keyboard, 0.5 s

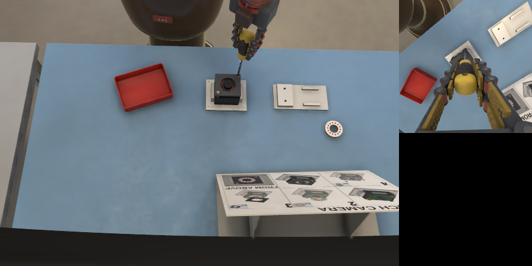R 121 798 530, 0 100 0, 83 0 -56, 30. Base. Camera 1029, 1 94 35, 100 -1 0

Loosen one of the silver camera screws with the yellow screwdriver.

> w2 q64 x30
